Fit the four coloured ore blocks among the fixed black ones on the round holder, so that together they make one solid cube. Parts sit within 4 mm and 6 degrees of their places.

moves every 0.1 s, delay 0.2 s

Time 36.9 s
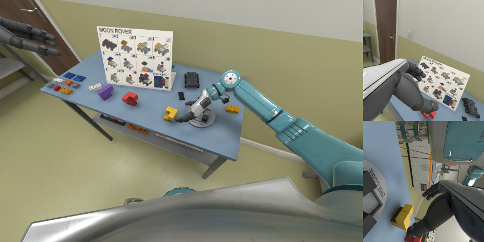C557 R504604331430564533458500409085t515497624i521596626m504597625e592581288 L416535332566558548559500419069t515495624i521412625m504411626e367529227

hold
R497504501t500505500i500496500m501494501
R493508503499499500500
R489514505i500496500
R486517507t500504500i500496500m500495500
R485519507t500504500i500496500m500495500
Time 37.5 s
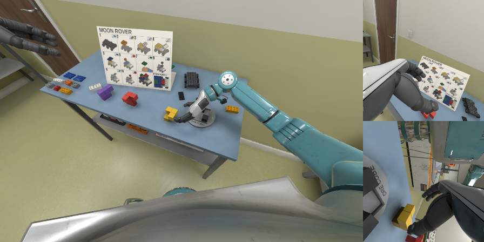C557 R502607332430564532458499409076t515501625i521593626m504592626e590581288 L416535332566558548559500419069t515495624i521412625m504411626e367529227

R485517507t500504500i500496500m500495500
R488514506t500504500i500496500m500495500
R491511504t500504500i500496500m500495500
R494507503t500504500i500496500m500495500
R496504502t500504500i500496500m500495500
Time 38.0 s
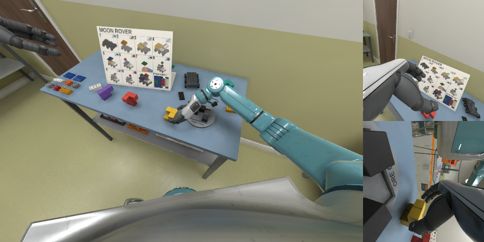C557 R495616336430564531458499409065t515506625i521587626m504585626e581584290 L416535332566558548559500419069t515495624i521412625m504411626e367529227

Rt500504500i500496500m500495500
Rt500504500i500496500m500494500
Rt500504500i500495500m500494500
Rt500499500i500495500m500500499
Ri500495500
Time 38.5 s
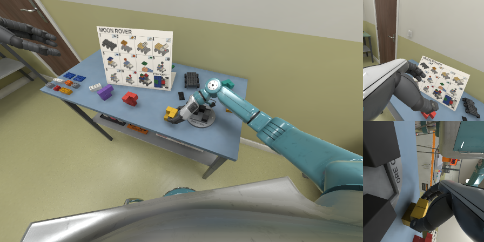C557 R493617336430564532458499409054t515511625i521581626m505579626e579584291 L416535332566558548559500419069t515495624i521412625m504411626e367529227

Ri501500500m500498499
Rt500508499i500497499m500496499
Rt501516499i500493499m500494499
Rt501520498i499490498m500493499
Rt501518498
Rt501518498i500489499m500491499
hold
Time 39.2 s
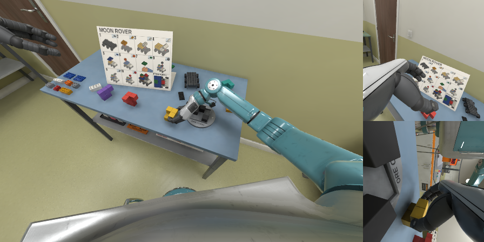C557 R493617336430564532458499409051t515512624i521577625m505578625e579584291 L416535332566558548559500419069t515495624i521412625m504411626e367529227

hold
R500495501
R502489504500500499500
R505481513500501499500
R509476520499502498500
R510476518497506495500
R510479513495511491500
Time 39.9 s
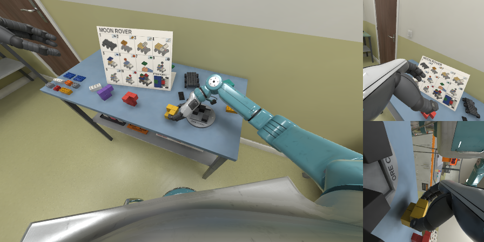C557 R494613339431565532458500409050t515512625i521577626m504577626e579582293 L416535332566558548559500419069t515495624i521412625m504411626e367529227

R509483508494513489500
R508486505493513489500
R507488503492513490500e507486507
R507489501492513490500
R507489501492512490500
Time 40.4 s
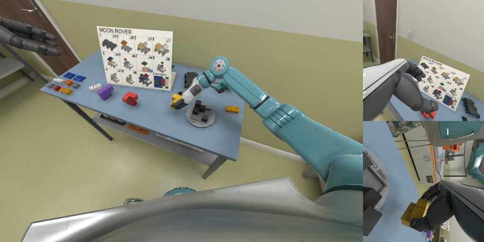C557 R500603345449578537442500419050t516512625i521577626m504577626e582575298 L416535332566558548559500419069t515495624i521412625m504411626e367529227

R506489501491512491500
R505490501490513492500
R506491501490513492500
R506491502490512492500
R506491502489512493500
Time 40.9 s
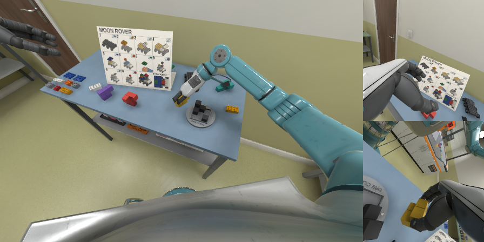C557 R504598346472591532424499435050t516512625i521577626m504577626e583568301 L416535332566558548559500419069t515495624i521412625m504411626e367529227

R505491501489513493500
R505492501488513493500
R505493501488512494500
R506493502488512495500
R506493502488513496500
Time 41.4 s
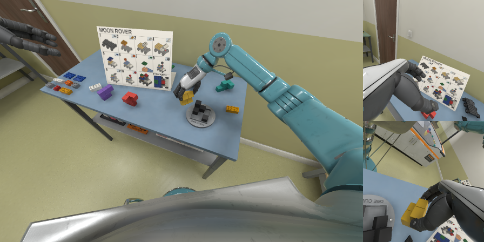C557 R508593346491598517410500456050t515512625i521577626m504577626e581563304 L416535332566558548559500419069t515495624i521412625m504411626e367529227

R506493502488513496500
R506494501488512496500
R506495501487512497500
R507495501487513498500
R509496501487513498500
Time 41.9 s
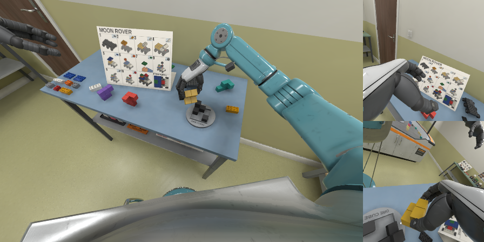C557 R512590346500600497403500476050t515512625i521577626m504577626e579560306 L416535332566558548559500419069t515495624i521412625m504411626e367529227

R509496501487512499500
R509496502487512500500
R510497501487512500500
R510499500487512501500
R510499500487512502500
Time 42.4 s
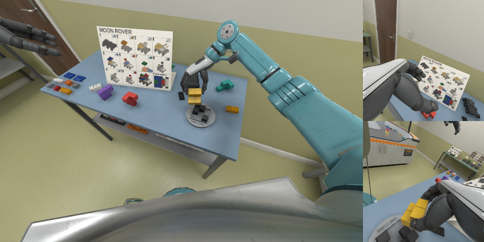C557 R516587346499595470400500501050t515512625i521577626m504577626e580558307 L416535332566558548559500419069t515495624i521412625m504411626e367529227

R511500501487512502500
R511504501486512503500
R511509500487512503500
R510516500489510503500
R508522500491508503500
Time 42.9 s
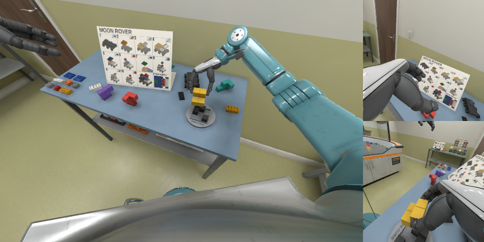C557 R522587345487585448403499524050t515512625i521577626m504577626e583561305 L416535332566558548559500419069t515495624i521412625m504411626e367529227

R505520500495505502500
R502515500
R500508500
R499503500500500500500
R500500500
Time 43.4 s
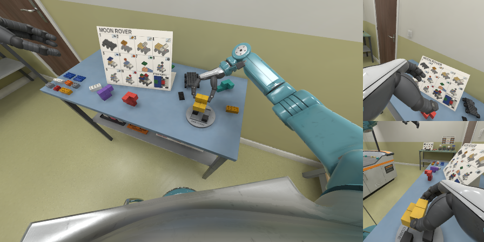C557 R525596345476576440407499536050t515512625i521577626m504577626e585566301 L416535332566558548559500419069t515495624i521412625m504411626e367529227

hold
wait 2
R500501499
R500503499
R500504499500501500500
R500504499
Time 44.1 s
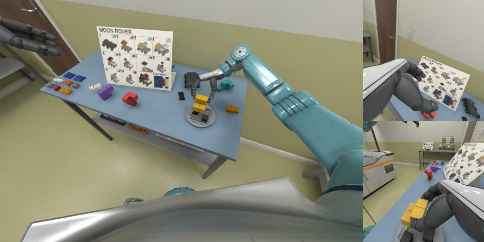C557 R525597345476576440407499536050t515512625i521577626m504577626e585566301 L416535332566558548559500419069t515495624i521412625m504411626e367529227

R500504499501500500500
R500504499501500500500e503499500
R500504500
R500504500
R499505500t500519497i499490498m500491497
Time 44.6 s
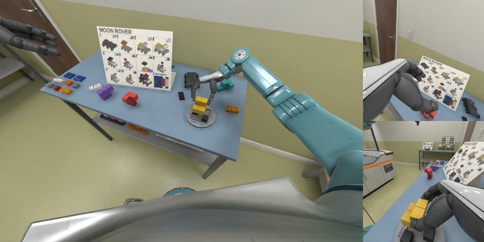C557 R525599344476577441407499537050t515512625i521577626m504577626e586567300 L416535332566558548559500419069t515495624i521412625m504411626e367529227

R500505500
R500505500
R500505500
R500505500
R500505500
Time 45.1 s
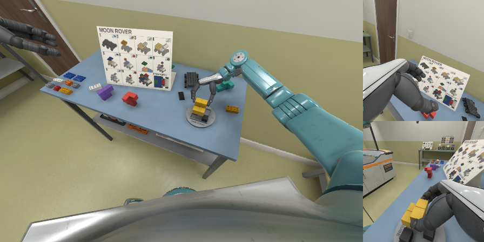C557 R525602344476577441407499537050t515511624i521576625m504576625e586568300 L416535332566558548559500419069t515495624i521412625m504411626e367529227

R499506500
R499506501
R499505502
R500505501
R500505500
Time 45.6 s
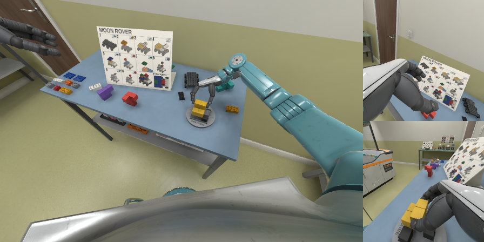C557 R524605344476577441407499537050t515511624i521576625m504576625e585569300 L416535332566558548559500419069t515495624i521412625m504411626e367529227

R500505500
R500506500
R501507499
R500499500
R501499499t498517498i500489498
